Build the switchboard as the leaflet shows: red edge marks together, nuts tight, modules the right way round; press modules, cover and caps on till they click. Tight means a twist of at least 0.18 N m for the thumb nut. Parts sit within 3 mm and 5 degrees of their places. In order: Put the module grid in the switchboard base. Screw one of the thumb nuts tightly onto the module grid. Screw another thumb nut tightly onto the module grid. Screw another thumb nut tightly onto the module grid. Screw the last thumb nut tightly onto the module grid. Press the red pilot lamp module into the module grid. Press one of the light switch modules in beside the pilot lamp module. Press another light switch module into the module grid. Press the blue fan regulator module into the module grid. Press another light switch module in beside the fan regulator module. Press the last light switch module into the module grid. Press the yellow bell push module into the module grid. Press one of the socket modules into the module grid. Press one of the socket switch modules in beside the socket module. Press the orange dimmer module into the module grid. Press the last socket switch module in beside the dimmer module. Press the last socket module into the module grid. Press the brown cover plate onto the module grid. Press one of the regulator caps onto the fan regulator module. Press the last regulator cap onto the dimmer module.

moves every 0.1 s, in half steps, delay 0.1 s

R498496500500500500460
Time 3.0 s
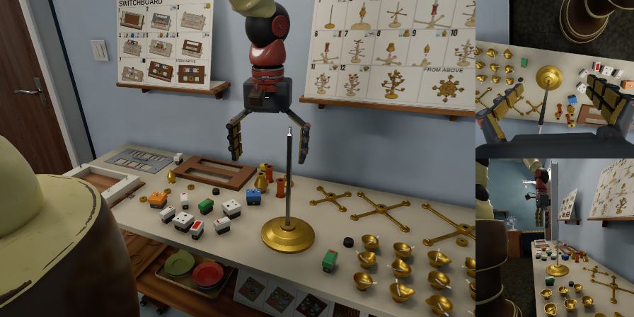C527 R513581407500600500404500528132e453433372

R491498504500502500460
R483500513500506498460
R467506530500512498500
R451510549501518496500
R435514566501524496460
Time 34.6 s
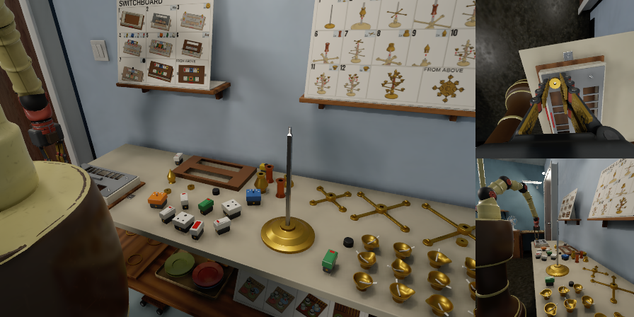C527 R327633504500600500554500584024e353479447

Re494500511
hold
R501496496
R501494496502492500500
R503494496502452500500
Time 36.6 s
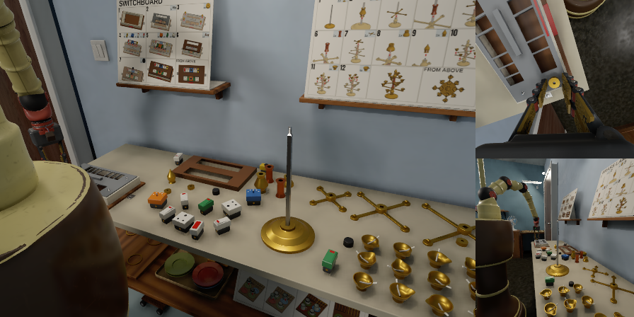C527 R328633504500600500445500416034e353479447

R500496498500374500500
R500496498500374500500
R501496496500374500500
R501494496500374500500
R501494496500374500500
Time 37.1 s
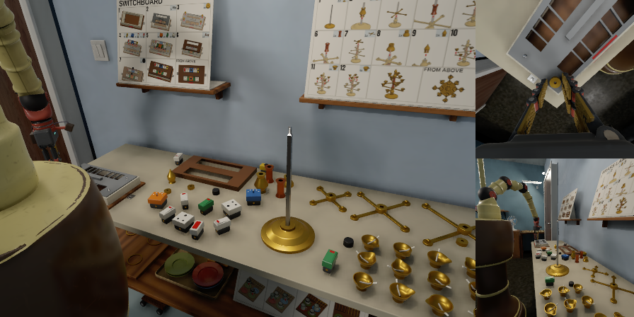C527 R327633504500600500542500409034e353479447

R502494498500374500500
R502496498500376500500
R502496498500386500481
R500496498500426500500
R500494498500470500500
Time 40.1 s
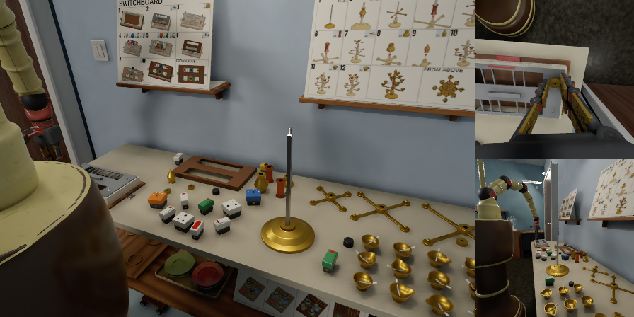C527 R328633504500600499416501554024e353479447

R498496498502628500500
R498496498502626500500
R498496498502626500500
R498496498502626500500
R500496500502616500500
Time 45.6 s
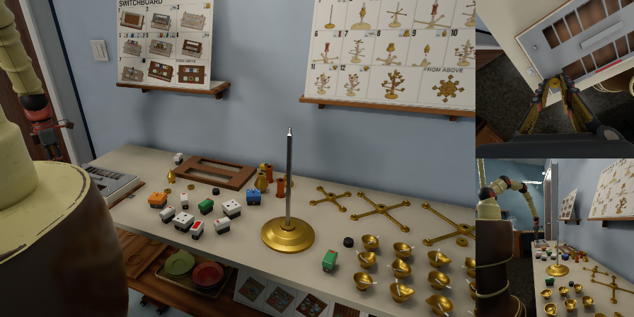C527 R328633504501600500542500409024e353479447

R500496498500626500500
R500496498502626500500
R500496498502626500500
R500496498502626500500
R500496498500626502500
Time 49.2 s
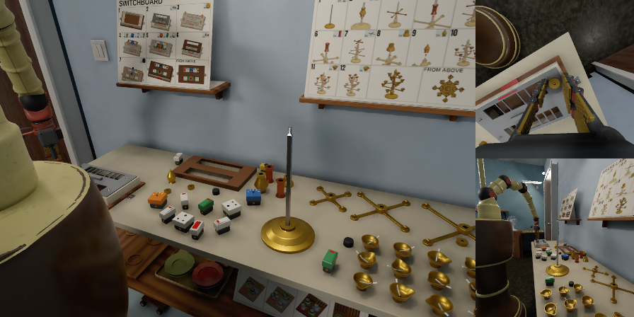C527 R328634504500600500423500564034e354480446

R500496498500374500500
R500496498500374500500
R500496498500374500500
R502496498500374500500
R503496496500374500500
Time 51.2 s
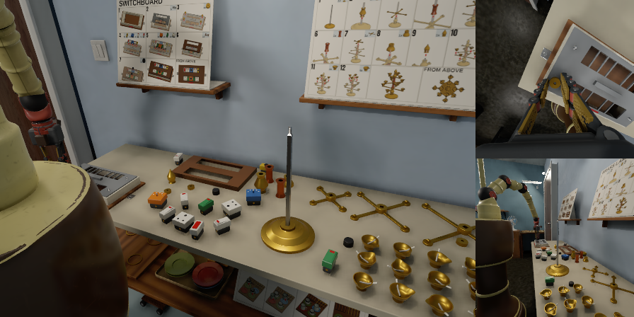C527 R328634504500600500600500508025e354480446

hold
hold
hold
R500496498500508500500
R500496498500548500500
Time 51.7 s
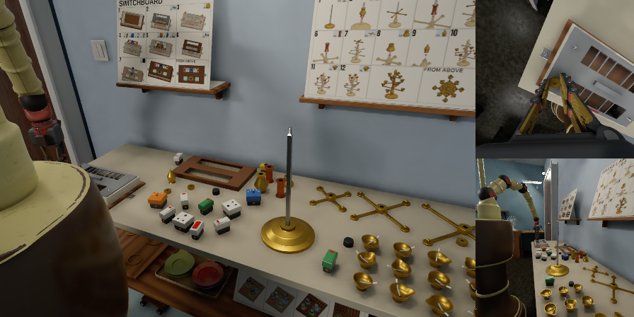C527 R328634504500600500600500506024e354480446

R500496498500594500500
R500496498500620500500
R500496498502624500500
R500496498502626500500
R500496498500626500500
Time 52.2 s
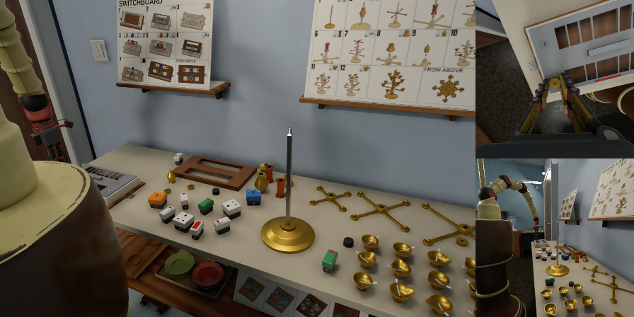C527 R328634504500600500561500421024e354480446

R500496498500626500500
R500494498500626500500
R501494496500626500500
R499494496500626500500
R499494496500626500500
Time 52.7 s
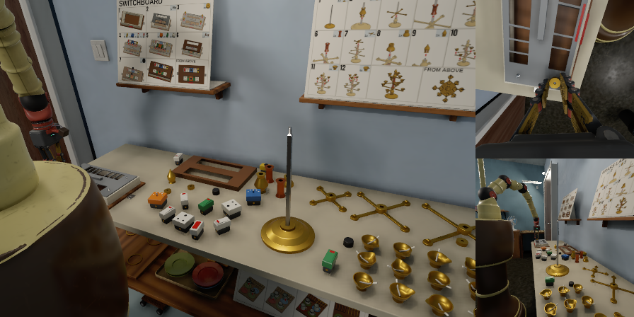C527 R328634504501600500466500406024e354480446

R499494496502626500500
R499494496502626500500
R499494496502626502500
R498496498500626502500
R500496498500626502500
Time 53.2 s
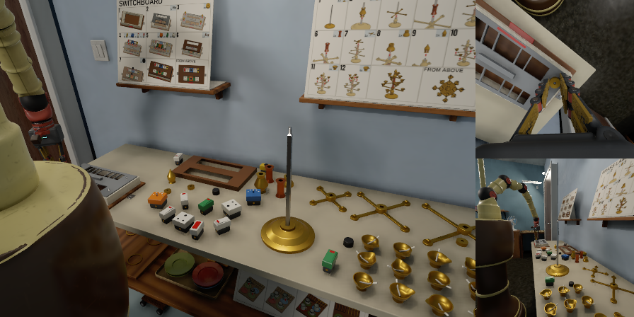C527 R328634504501600500400501490024e354480446

R500496498500626500500
R500496498502626500500
R500496498502626500500
R500496498502626502500
R500496498502626502500
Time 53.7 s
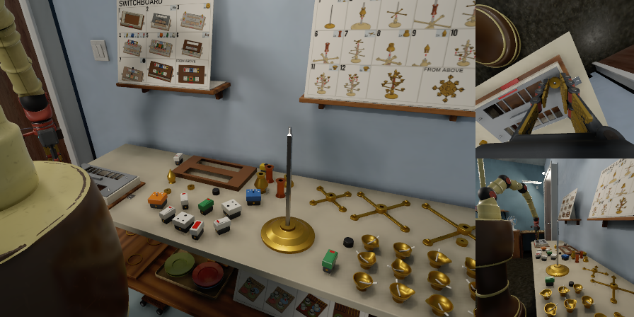C527 R328634504501600500448501585024e354480446

R498496498502626500500
R498496498500624500500
R498496498500616500500
R500496498502576500500
hold
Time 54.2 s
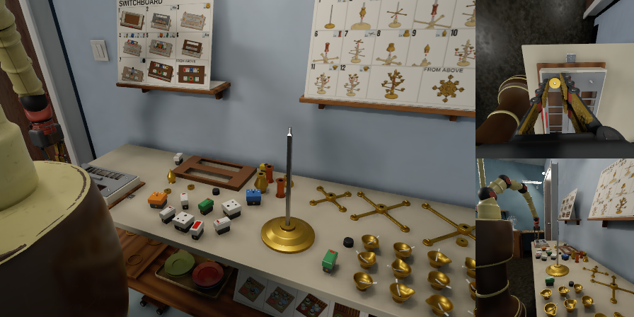C527 R328634504500600500549500587024e354480446

hold
R500496498500500500500
hold
hold
R500496498500500500514
R500496498500500500510
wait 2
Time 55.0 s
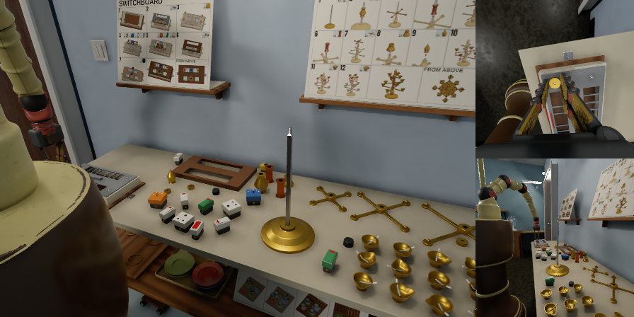C527 R328634504500600500554500584025e354480446

hold
hold
R500496498500492500500
R500496498500450502500
R500496498500406502500
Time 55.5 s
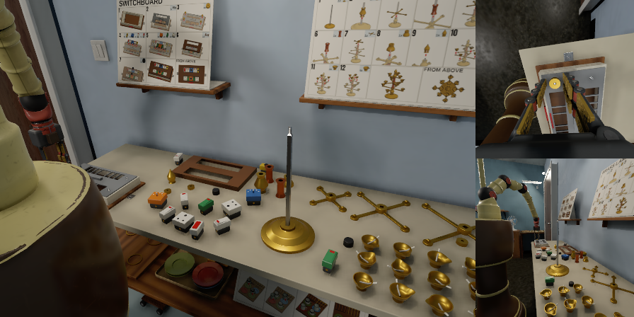C527 R327634504500600500542500591036e354480446

R503496496502382500500
R503496496502376500500
R501496496500374500500
R500496498498374500500
R502496498500374500500
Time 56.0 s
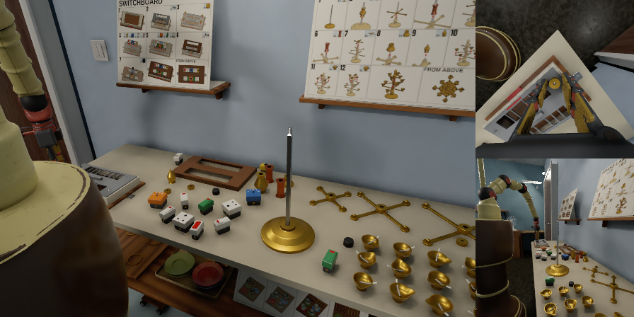C527 R327634504500600500448500586034e354480446

R502496498500374500500
R502496498500374500500
R500496498500374500500
R500496498500374500500
R500496498500374500500
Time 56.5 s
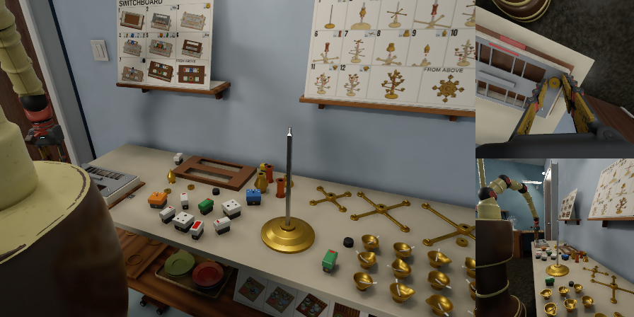C527 R328634504500600500402500480034e354480446

R502496498500374500500
R502496498500374500500
R500496498500374500500
R500496498500374500500
R501496496500374500500
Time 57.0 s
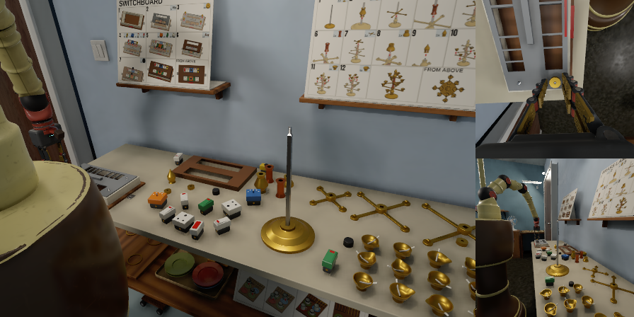C527 R328634505500600500465500406034e354480446

R501496496500374500500
R501496496500374500500
R500496498500374500500
R502496498500374500500
R502496498500384500481
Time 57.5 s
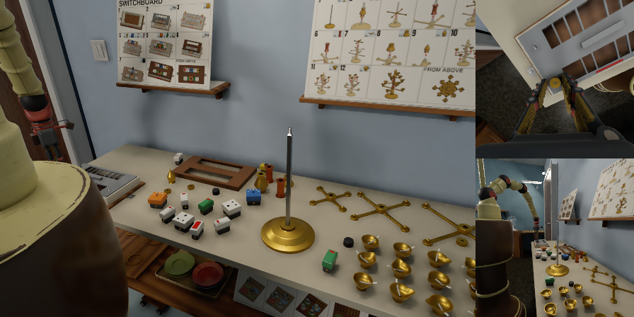C527 R327634504501600500569500428034e354481446

R503496496500426500500
R501496496500470502500
hold
hold
hold
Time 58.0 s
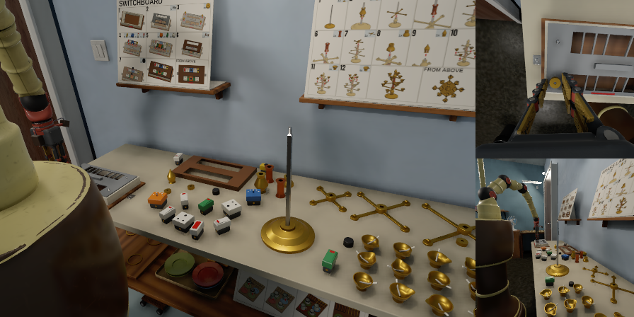C527 R327634504500600500594500465031e354480446

hold
hold
hold
hold
R500496498500508500500
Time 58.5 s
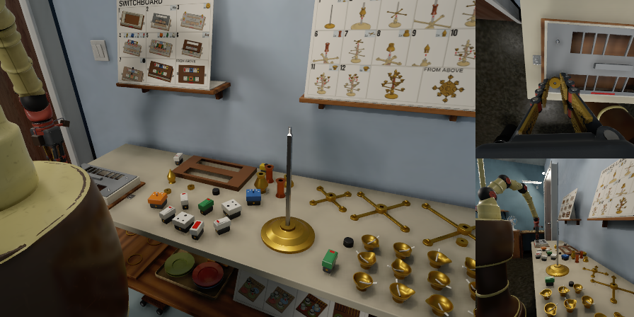C527 R328634504500600500594500465024e354481446

R500496498500548500500
R500496498500594500500
R500496498500620498500
R500496498500624498500
R500496498500626500500
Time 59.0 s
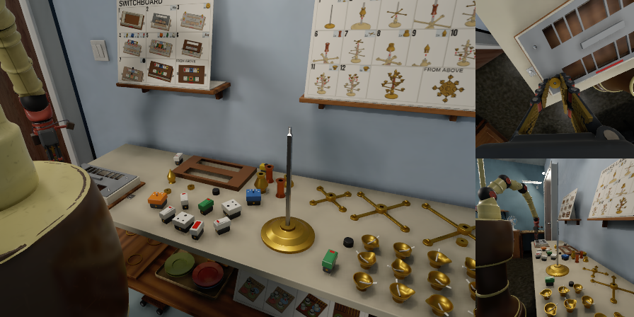C527 R328634504501600500552500415024e354481446

R500496498500626500500
R500496498500626500500
R500496498502626500500
R500496498502626500500
R500496498502626500500
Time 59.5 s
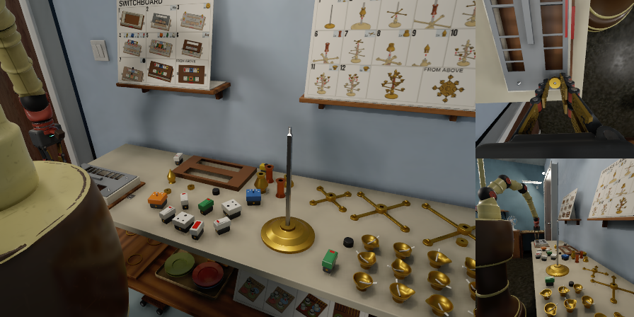C527 R328634504501600500446500416024e354481446

R500496498500626500500
R498496498500628500500
R498496498502628500500
R499496496502626500500
R498496498502626500500
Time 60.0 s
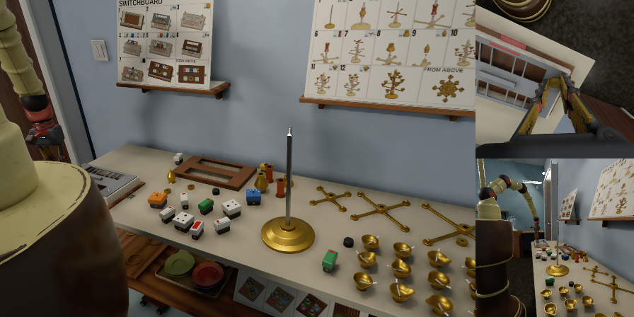C527 R328634504501600500401501512024e354481446

R498494498500626500500
R498494498500626500500
R498494498502626500500
R498494498502626500500
R498494500502626500500
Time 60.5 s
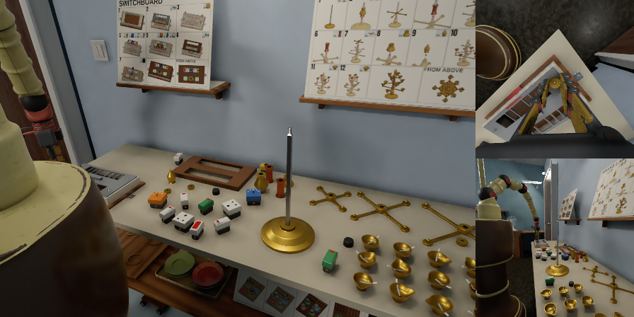C527 R328634504501600500478500598024e354481445

R500494500502626502500
R500496498502618500500
R500496500502576500500
R498496500500530500500
R500496498
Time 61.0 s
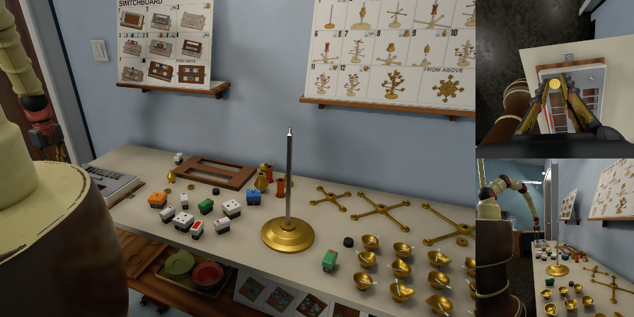C527 R327634504500600500553500585025e354481445

hold
R501496496500502500514
R501496496500502500509
hold
hold
Re498502512
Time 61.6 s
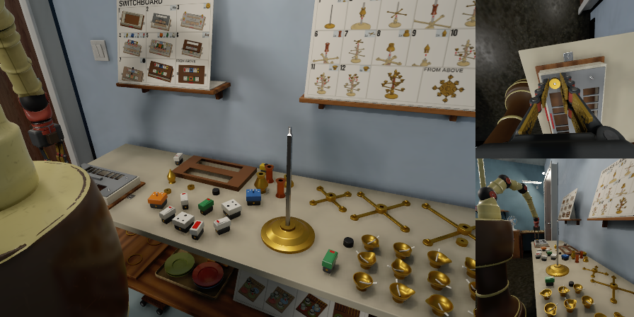C527 R327634504500600500554500584030e354481445

hold
R502494498
R502490498
R502482498
R503470496502498500500
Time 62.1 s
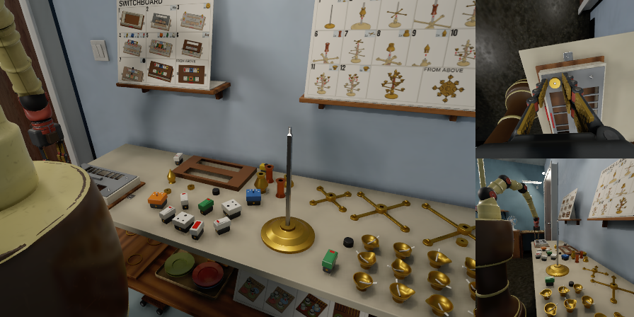C527 R327633504500600500554500584033e354480446

R507460495502496500500
R520454492500486500500
R539458490498472500505
R568470488498452500500
R591484484500436500500
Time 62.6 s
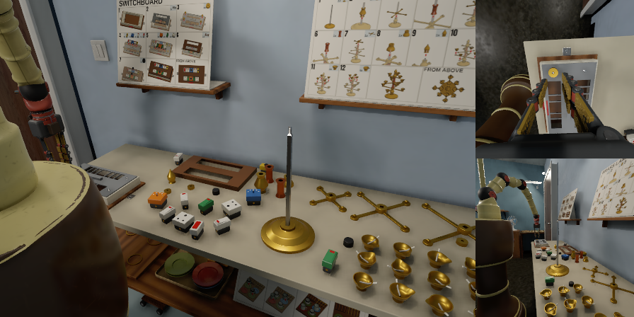C527 R333624503500600500541500591033e357472443

R608492480500426500500
R617496477500420500500
R619496476498418500500
R618498473498418500500
R616498473500418498500
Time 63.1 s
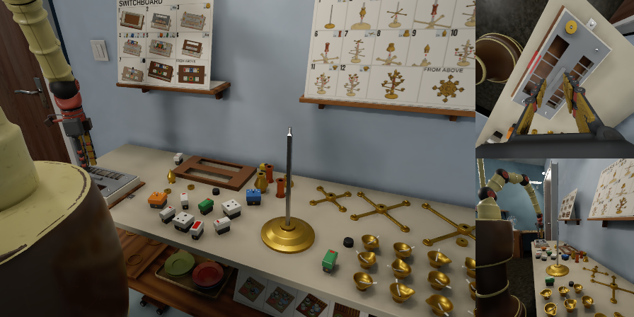C527 R364623498499600500468500595038e376465443

R617500469500416498500
R616498473500416498500
R617498475500416498500
R617498475500418498500
R617498475500418498500
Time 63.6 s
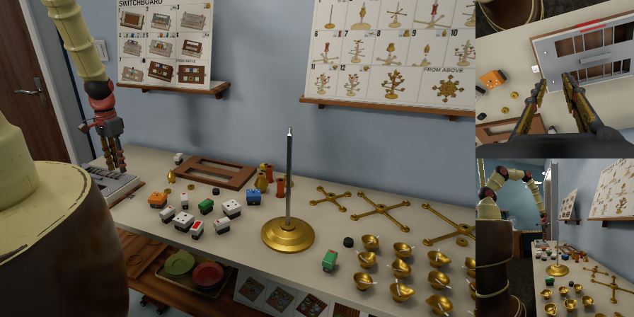C527 R391624492499600500416499554038e391462442

R619496478500418498500
R617496475498418498500
R609500476498422498500
R596506479500430498500
R575518483500446498500
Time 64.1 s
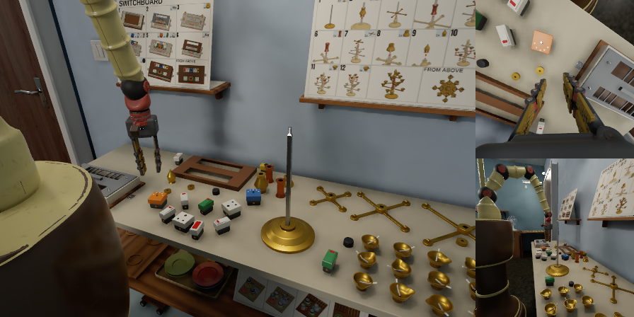C527 R423624487499600500402499481038e413462439

R551528488500462498500
R526536493500480498500
R509536498
R502526498
R502512500
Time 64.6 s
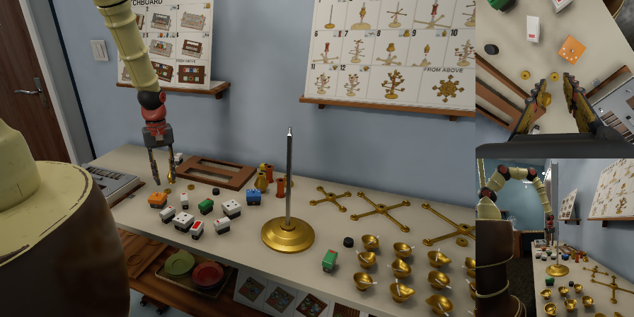C527 R430633486500600500407499464038e418468441

R502502500
R500498498
hold
hold
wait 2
R500504498
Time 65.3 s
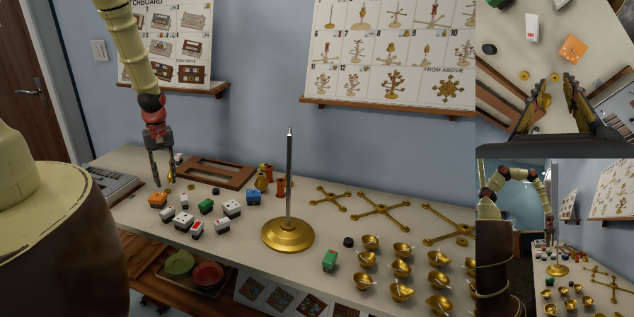C527 R430634486500600500407500464038e418470442

R500512500
R500524500
R500532502
R500534500
R500528500
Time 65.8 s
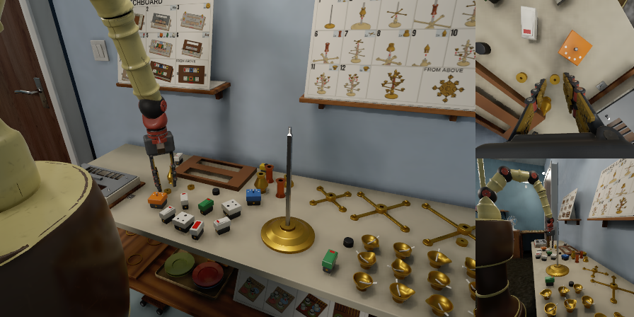C527 R430640487500600500407500464038e418474444

R500516498
R500506498
hold
hold
R500496498500500500477
hold
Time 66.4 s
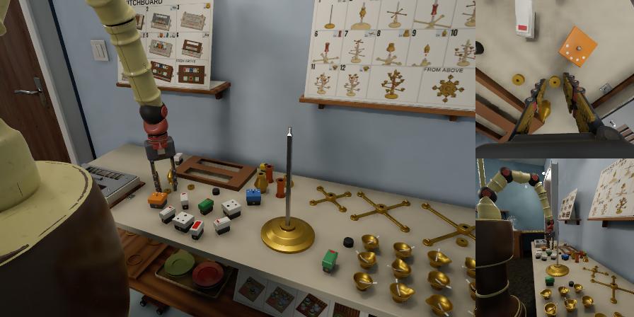C527 R430643487500600500407500464038e419478446

hold
hold
hold
hold
hold
hold
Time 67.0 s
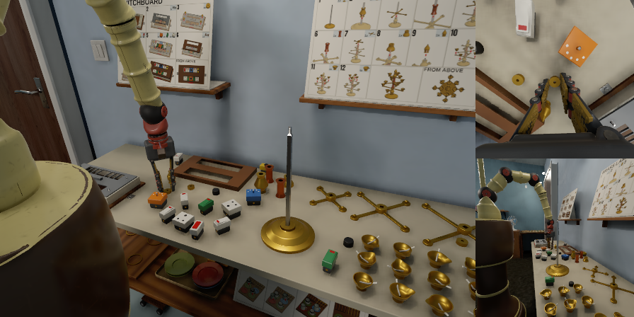C527 R430643487500600500407500464025e418478446

hold
R501488496
R501478496
R502462498
R500454498
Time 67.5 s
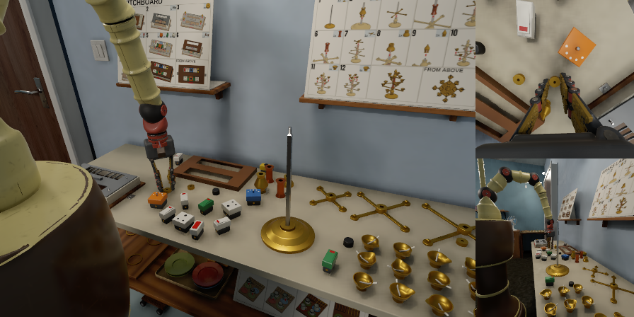C527 R430642487500600500407500464024e418476445

R500456498
R499470496
R500484498
hold
R502496498
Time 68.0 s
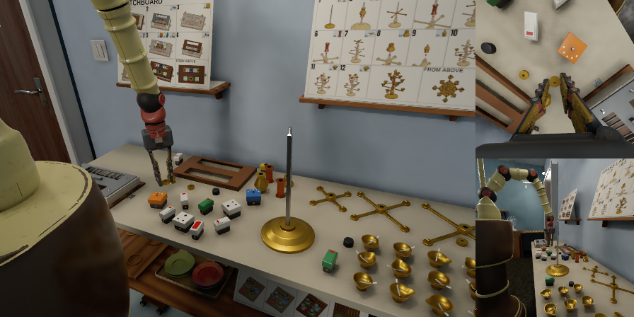C527 R429634486500600500407500464024e417470442

hold
R500494498
R500486498
R498476500500498500500
R493460503500492500500
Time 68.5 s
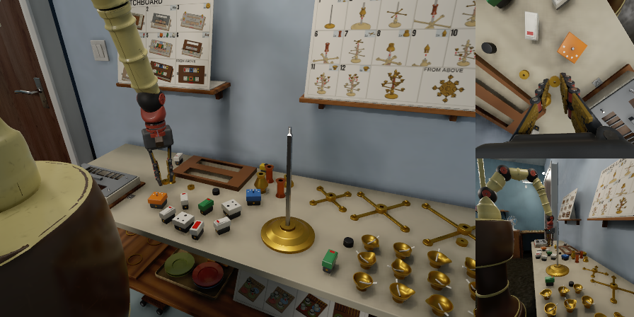C527 R430632487500600500407500464024e417468442

R482452508500484500500
R459454518500464500500
R435466525500444500500
R412480533500422500500
R396488540500408502500
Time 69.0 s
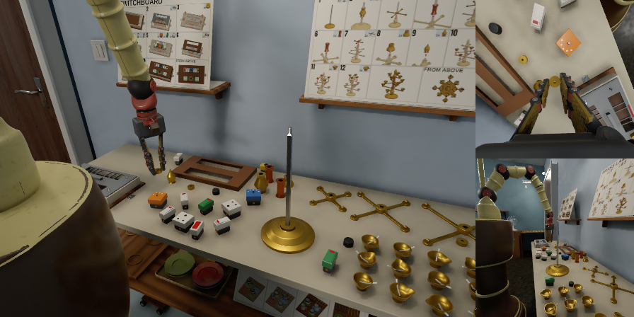C527 R419623491501600500422501437024e408462440

R385492542500402502500
R383496543500402502500
R385498542500402502500
R388498546502402502500
R390498549502402502500
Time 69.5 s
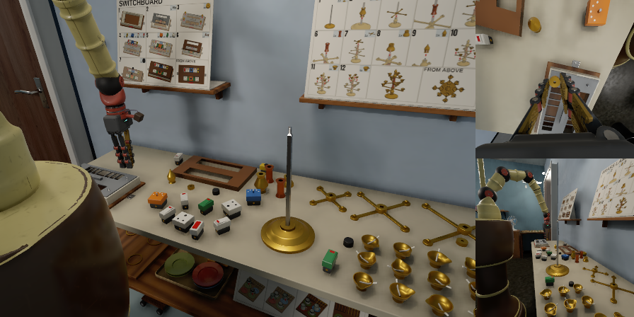C527 R390623502501600499498499400024e389466445

R388500548502400502500
R388498548502400502500
R390496547502402502500
R391494545502402502500
R389496544502402502500
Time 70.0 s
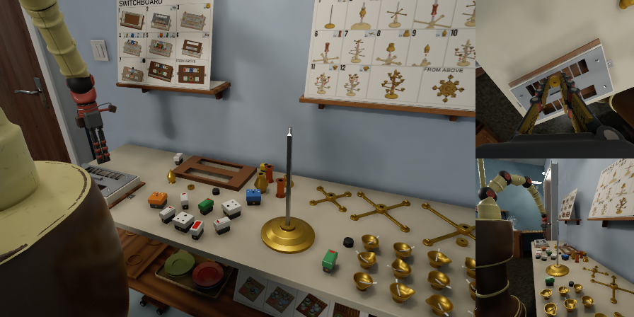C527 R363623514501600500570499429024e376471448

R398500540500412502500
R414508531500426502500
R441518520502446502500
R465524509502468502500
R487522503502486502500
